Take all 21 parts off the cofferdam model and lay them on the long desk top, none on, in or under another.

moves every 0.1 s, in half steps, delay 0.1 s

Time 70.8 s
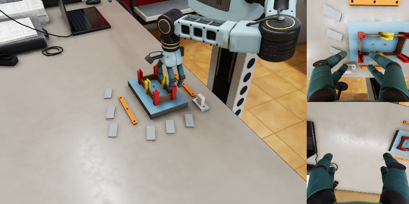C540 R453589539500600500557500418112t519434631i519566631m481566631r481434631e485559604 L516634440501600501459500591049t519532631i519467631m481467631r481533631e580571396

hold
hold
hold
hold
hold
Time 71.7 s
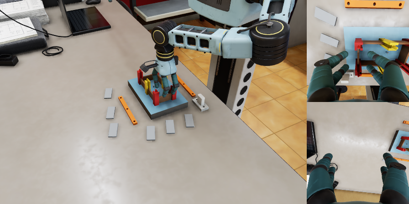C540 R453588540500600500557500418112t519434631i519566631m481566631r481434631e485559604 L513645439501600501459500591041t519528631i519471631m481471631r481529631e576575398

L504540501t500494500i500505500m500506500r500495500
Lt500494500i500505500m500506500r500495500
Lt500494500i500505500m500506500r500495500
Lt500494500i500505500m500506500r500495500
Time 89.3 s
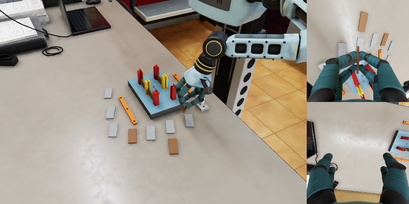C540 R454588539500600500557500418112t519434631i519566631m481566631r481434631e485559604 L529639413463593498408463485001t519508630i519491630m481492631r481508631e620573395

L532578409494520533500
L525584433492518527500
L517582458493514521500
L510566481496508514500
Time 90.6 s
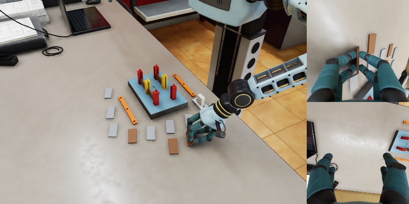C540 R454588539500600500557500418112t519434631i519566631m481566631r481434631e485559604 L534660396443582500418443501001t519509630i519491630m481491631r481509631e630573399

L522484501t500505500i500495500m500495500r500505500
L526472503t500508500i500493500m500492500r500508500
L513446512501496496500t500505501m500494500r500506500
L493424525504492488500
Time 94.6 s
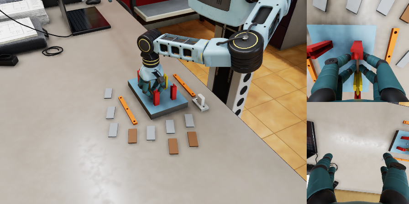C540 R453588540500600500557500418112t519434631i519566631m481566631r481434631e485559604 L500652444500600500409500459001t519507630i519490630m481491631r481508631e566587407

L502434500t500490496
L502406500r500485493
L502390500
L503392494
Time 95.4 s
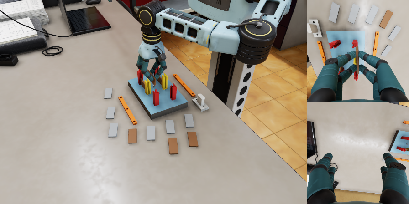C540 R453589540500600500557500418112t519434631i519566631m481566631r481434631e485559604 L500627439495600499408495461001t519507631i519490630m481491631r481508631e569577402

L503544383492522531500
L503552381492522533500
L503554381492522533500
L503556381492522533500
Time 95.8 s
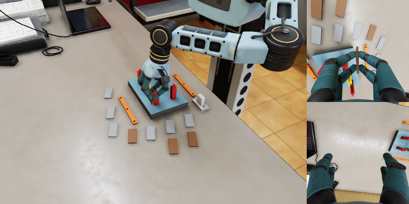C540 R454588539500600500557500418112t519434631i519566631m481566631r481434631e485559604 L500634419477597497406477474001t519507631i519490630m481491631r481508631e583578397

L503556381492524533500
L503558381491524535500
L503562383491522535500
L504566390494522533500
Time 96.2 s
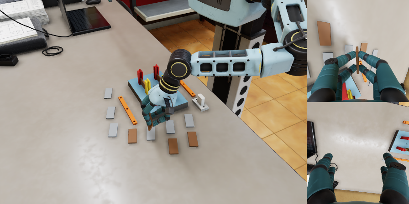C540 R454588539500600500557500418112t519434631i519566631m481566631r481434631e485559604 L499644398458591498410459488001t519507631i519490630m481491631r481508631e596581395

L503568410492518529500
L505568432493514523500
L503558460496508516500
L502546482
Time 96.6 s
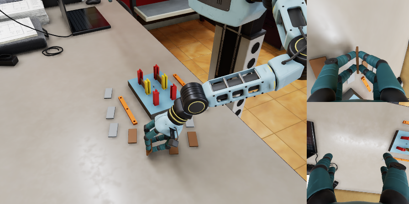C540 R454588539500600500557500418112t519434631i519566631m481566631r481434631e485559604 L499656383444583501417444500001t519507630i519490630m481491631r481508631e601585396

L502528496
L502512500
hold
hold
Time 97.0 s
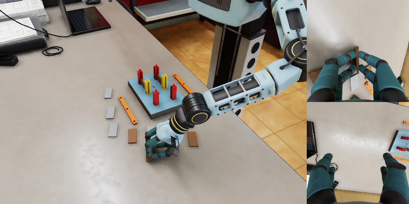C540 R454588540500600500557500418112t519434631i519566631m481566631r481434631e485559604 L499660382442582501418442500001t519507631i519490630m481491631r481508631e601588396

hold
Lt500495498i500507497m500508496r500492497
L504500501t500501500i500499500m500501500r500501500
L510498499t500502500i500498500m500498500r500502500
L516494500t500504500i500496500m500496500r500504500
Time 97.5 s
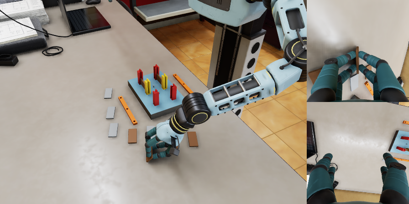C540 R454588539500600500557500418112t519434631i519566631m481566631r481434631e485559604 L499660382442582501418442500002t519507631i519489630m481491631r481509631e601588396

L522484501t500509500i500492500m500492500r500507500
L526470503t500509500m500493499r500507500e525476493
L523440509501498496500t500506500i500497500r500505500
L514414520501494492500t500502500m500498500
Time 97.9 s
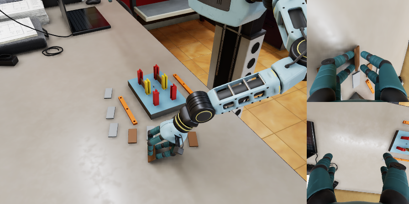C540 R454588539500600500557500418112t519434631i519566631m481566631r481434631e485559604 L502658382442582501418442500016t519515631i519483631m481484631r481515631e604586396

L505406553504490484500
L503412585505486478500
L506434614505482474500
L508452630506480472500i500500501
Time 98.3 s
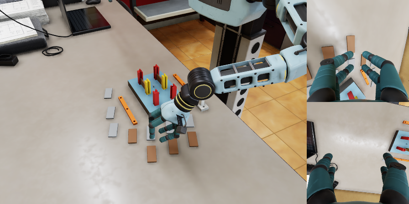C540 R454588539500600500557500418112t519434631i519566631m481566631r481434631e485559604 L504643389449586499414449495019t519517631i519482630m481482631r481517631e607579394

L509466636506480470500
L508470640508482471500
L508474640508482473500e419500506
L508476642508482473500e408504512
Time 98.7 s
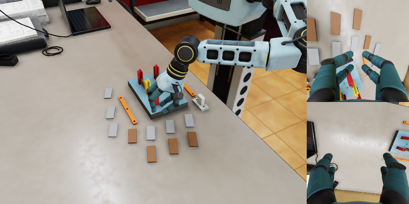C540 R454588539500600500557500418112t519434631i519566631m481566631r481434631e485559604 L506636412464593497408464483019t519517631i519482631m481482631r481517631e599579394

L510482640506482472500e398508521
L510488642506482470500e391514532
L510498642506482470500e390518542
L508504640508482473500e390522554
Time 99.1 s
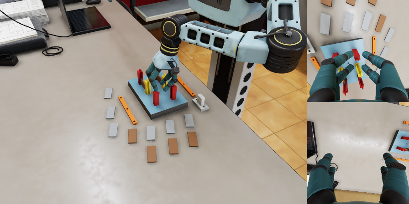C540 R454588539500600500557500418112t519434631i519566631m481566631r481434631e485559604 L507633436480598497406480471019t519517631i519482631m481482631r481517631e583580397

L509508632507482475500e402522558
L509510618505484476500
L508508594504490484500
L507506567503494490500
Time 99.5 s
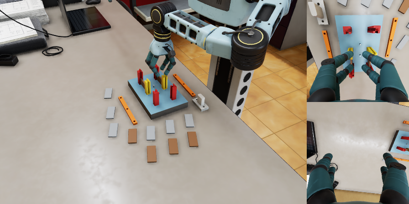C540 R453588540500600500557500418112t519434631i519566631m481566631r481434631e485559604 L509635460496600499408496460019t519517631i519482631m481482631r481517631e565583406

L507502539
hold
hold
L502500500
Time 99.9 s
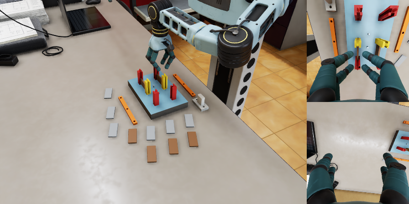C540 R453588540500600500557500418112t519434631i519566631m481566631r481434631e485559604 L510635469500600500409500458019t519517631i519482631m481482631r481517631e560585411

hold
L502508500t500496500i500506500m500506500r500495500
L502546500
L502586500t500496500i500506500
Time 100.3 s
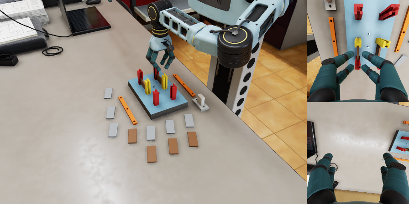C540 R453588540500600500557500418112t519434631i519566631m481566631r481434631e485559604 L509636469500600500409500458015t519516631i519485631m481484631r481515631e560585411

L502592500500500502500t500496500i500506499m500506499r500495500
L502570500t500496500i500506500m500506500r500495500
L502538500t500496500i500506500r500495500
Lt500496500i500505500m500505500r500495500
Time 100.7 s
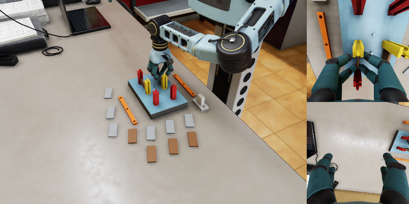C540 R453588540500600500557500418112t519434631i519566631m481566631r481434631e485559604 L509651469500600500409500458004t519511631i519491631m481491631r481510631e561591413

Lt500498499i500505498m500505498r500496498
Lt500495497i500511494m500511494r500490495
Lt500491495i500517491m500516491r500484492
L502500498r500484492
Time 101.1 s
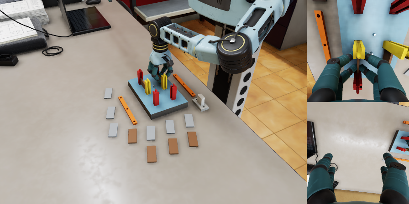C540 R454588540500600500557500418112t519434631i519566631m481566631r481434631e485559604 L509651469500600500409500458001t519510630i519492631m481492631r481509631e561591413

L502486498i500515492
L502466498
L502432500
L502402500
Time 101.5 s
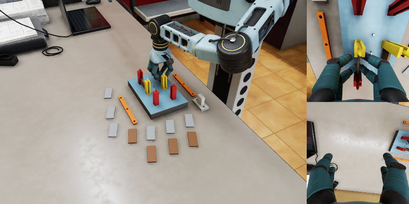C540 R453588540500600500557500418112t519434631i519566631m481566631r481434631e485559604 L509648469500600500409500458001t519510630i519493631m481492631r481509631e561591413

L502388498
L499390492
L486418468498504504500
L471450440497508510500
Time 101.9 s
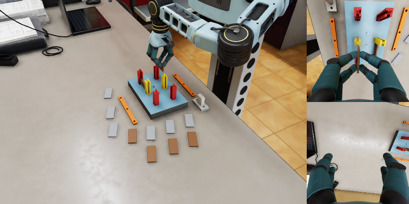C540 R453588540500600500557500418112t519434631i519566631m481566631r481434631e485559604 L509630468499600500409499458001t519510630i519493631m481492631r481509631e560584411

L457488412496512516500
L449514395495516522500
L446530388495516524500
L446538386495518526500
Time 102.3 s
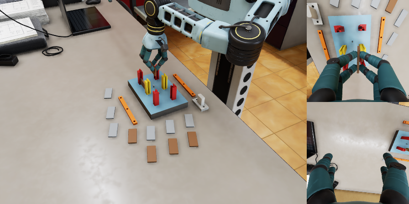C540 R453588539500600500557500418112t519434631i519566631m481566631r481434631e485559604 L501628453490599498407490465001t519510630i519493631m481492631r481509631e564580406

L446540386495518526500
L446540386494518528500
L446542386492516527500
L446542386492516527500
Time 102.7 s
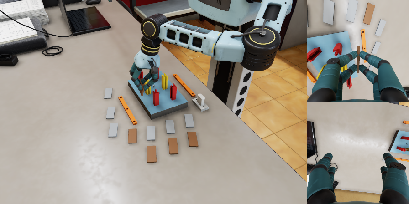C540 R453588540500600500557500418112t519434631i519566631m481566631r481434631e485559605 L490635433475597498406475476001t519510630i519493631m481492631r481509631e572581402

L446542386492516527500
L446542384494516528500
L446540384494518528500
L446542386494516528500
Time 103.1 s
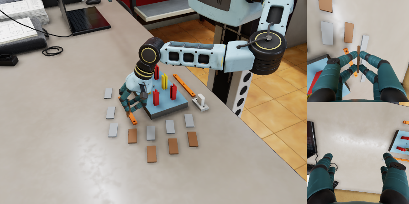C540 R454588540500600500557500418112t519434631i519566631m481566631r481434631e485559605 L480642413461592498409461486001t519510630i519493631m481492631r481509631e576584400

L448546388492516527500
L449552395493516525500
L457556410493514523500
L468560431496510518500
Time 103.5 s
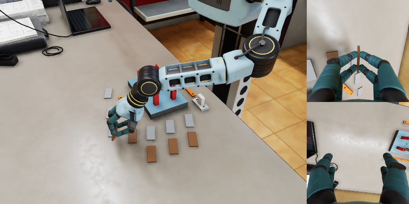C540 R454588539500600500557500418112t519434631i519566631m481566631r481434631e485559605 L470650394448585501415448497001t519510630i519493631m481492631r481509631e574588403

L483554460496504512500
L494546481
L499528494
L502514500
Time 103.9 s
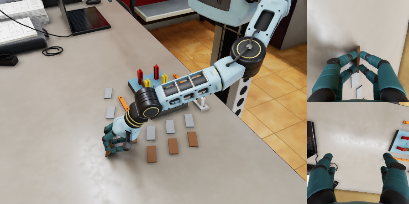C540 R453588539500600500557500418112t519434631i519566631m481566631r481434631e485559605 L466659387443582501418443500001t519510630i519493631m481492631r481509631e569592408

hold
hold
hold
Lt500496499i500508497m500507497r500492497
L504502501t500500501i500499500m500500501r500500501
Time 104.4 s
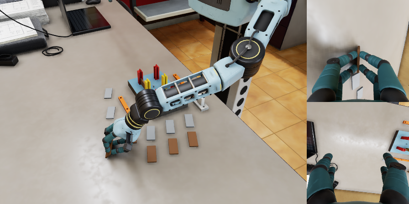C540 R454588540500600500557500418112t519434631i519566631m481566631r481434631e485559604 L467660387442582501418442500001t519510630i519493631m481493630r481509631e568593409

L510500501t500502500i500498500m500498500r500502500
L516496502t500504500i500496500m500496500r500504500
L524486501t500507499i500492499m500492499r500507499
L530470504t500507500i500492500
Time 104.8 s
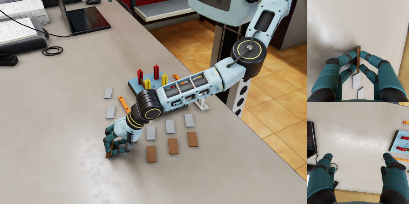C540 R453589539500600500557500418112t519434631i519566631m481566631r481434631e485559604 L468660387443582500418443500006t519512631i519490631m481490631r481512631e570593408

L526442515501498496500t500503500i500494500m500495500r500504500
L522420533503494490500
L522416567504488482500
L528424596505482474500
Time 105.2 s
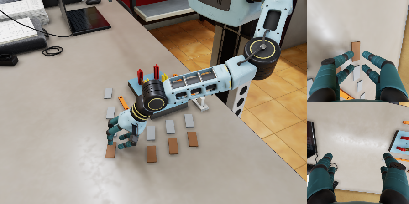C540 R454588539500600500557500418112t519434631i519566631m481566631r481434631e485559605 L472652389444583500417444499018t519518630i519483631m481484631r481517631e576589403

L531438617508480471500
L536448626508478469500
L536454628508478467500
L538458630506478467500e450472516
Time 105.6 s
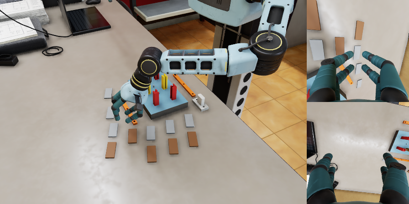C540 R454588540500600500557500418112t519434631i519566631m481566631r481434631e485559604 L477640407458591497410458487018t519517630i519482631m481483631r481517631e576584400

L538464632508480467500e443478523
L537472634508480467500
L537484636508478467500
L537494636506478467500
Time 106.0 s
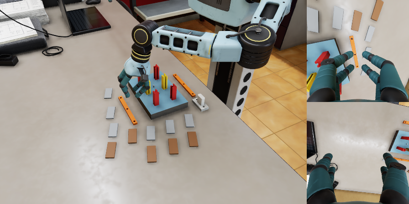C540 R453588540500600500557500418112t519434631i519566631m481566631r481434631e485559604 L484634430476597497407476474018t519517630i519482631m481483631r481517631e568580403

L536504628506480469500
L534508615508484473500
L529510590505488480500
L522508565504492488500
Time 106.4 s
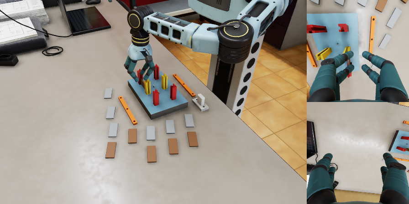C540 R453588540500600500557500418112t519434631i519566631m481566631r481434631e485559604 L490634452494600498408494461018t519517630i519482631m481483631r481517631e557581412

L513504538
L508500517
hold
hold
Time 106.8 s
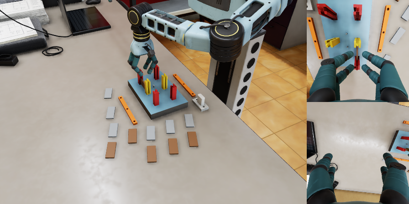C540 R453588540500600500557500418112t519434631i519566631m481566631r481434631e485559604 L492636461499600499409499458018t519517630i519482631m481483631r481517631e554582415

hold
L502546500t500496500i500505500m500504500r500495500
L502588500500500498500
L502596500i500505500m500504500r500495500
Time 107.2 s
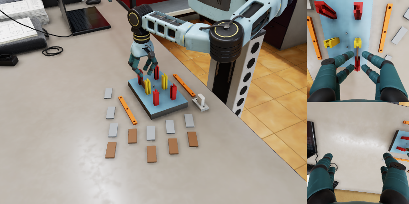C540 R454588540500600500557500418112t519434631i519566631m481566631r481434631e485559604 L492640461499600500409499458015t519515630i519484631m481485631r481515631e554583416

L502572500t500496500i500505500m500504500r500495500
L504538501i500505500m500504500r500495500
L504516501t500496500i500505500m500504500r500495500
Lt500496500i500505500m500504500r500495500
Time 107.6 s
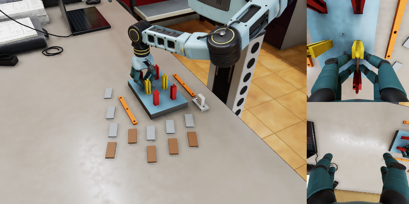C540 R453588540500600500557500418112t519434631i519566631m481566631r481434631e485559604 L492651461501600500409501458005t519511631i519490631m481489631r481510631e555589418

Lt500501500i500501499m500501500r500499499
Lt500497498i500507496m500506497r500493496
L502498498t500493496i500513493m500512494r500487493
L502486498t500490496i500516492m500515492r500484492
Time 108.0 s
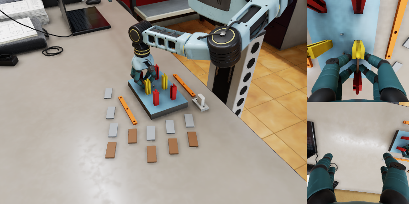C540 R453588540500600500557500418112t519434631i519566631m481566631r481434631e485559604 L492652461500600500409500458002t519510630i519492631m481490631r481509631e555589418

L502466498i500515493
L502432500t500492497
L502404500
L504388499m500514494
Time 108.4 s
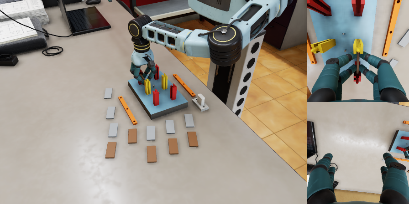C540 R453588540500600500557500418112t519434631i519566631m481566631r481434631e485559604 L492644461500600500409500458001t519509630i519492630m481491630r481508630e555587417

L507388493500502500500
L518410466499504504500
L532440436499508510500
L548474405498510514500
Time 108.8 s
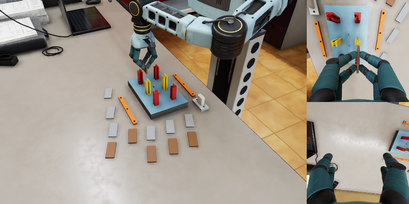C540 R453589540500600500557500418112t519434631i519566631m481566631r481434631e485559604 L494627458498600500409498459001t519509630i519492630m481491630r481508630e555579414

L556498390496514518500
L559514383495514520500
L561520383495516520500
L561522383495514520500
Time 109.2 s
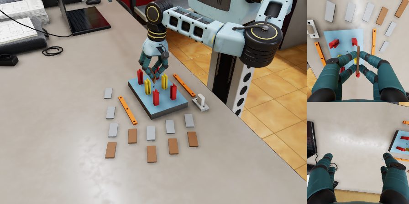C540 R454588539500600500557500418112t519434631i519566631m481566631r481434631e485559604 L503626439486599498407487467001t519509630i519492630m481491630r481508630e572578401

L561522383495514522500
L559522383493514521500
L560524381493516519500
L560524381493516519500
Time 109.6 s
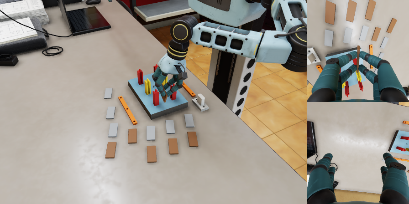C540 R454588539500600500557500418112t519434631i519566631m481566631r481434631e485559604 L513630419473596497407474476001t519509630i519492630m481491630r481508630e596577394

L559524383495514522500
L559522383495514522500
L561524383495514522500
L559530385495514522500
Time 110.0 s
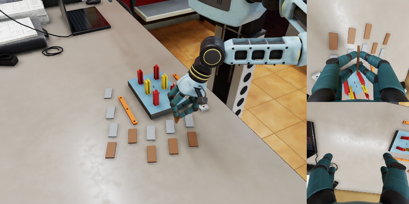C540 R454588539500600500557500418112t519434631i519566631m481566631r481434631e485559604 L522634398461592498409462486001t519509630i519492630m481491630r481508630e617574395

L556542390495516522500
L548564405493516521500
L540584422493514521500
L529594447494510517500
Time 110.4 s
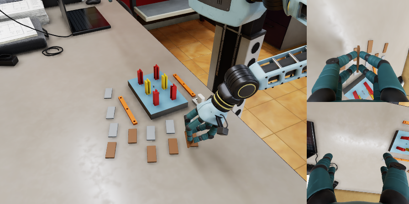C540 R454588539500600500557500418112t519434631i519566631m481566631r481434631e485559604 L531643379450586500414450495001t519509630i519492630m481491630r481508630e629571398

L518590470496508514500
L509572489
L504552499498502504500
L501530504
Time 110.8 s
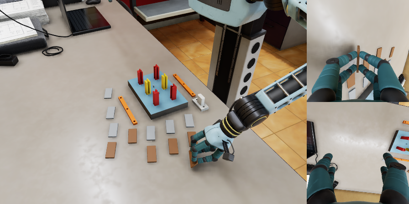C540 R454588539500600500557500418112t519434631i519566631m481566631r481434631e485559604 L534658374443582501418443500001t519509630i519492630m481491630r481508630e628574398

hold
hold
hold
hold
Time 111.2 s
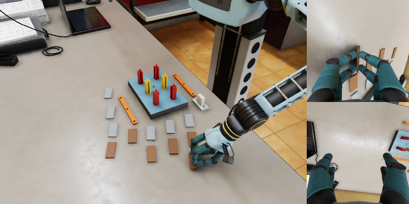C540 R454588539500600500557500418112t519434631i519566631m481566631r481434631e485559604 L534660374443582500418443501001t519509630i519492630m481491630r481508630e627576398

L500502502t500496498i500507497m500508497r500492497
L502500502t500501500i500501500m500500501r500501500
L508498503t500502500i500498500m500498500r500502500
L512494504t500504500i500496500m500496500r500504500
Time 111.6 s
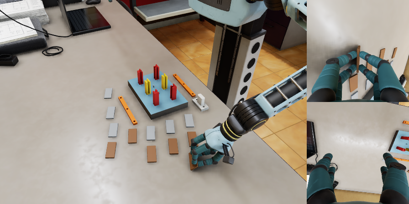C540 R454588539500600500557500418112t519434631i519566631m481566631r481434631e485559604 L535660373443582500418443501003t519510630i519491631m481490631r481509631e627576398

L520484503t500511500i500488499m500489499r500511500
L526470503t500512501i500486500m500487500r500514500
L518444516502498496500t500509501i500489500m500490500r500511500
L504422535503494490500r500505500
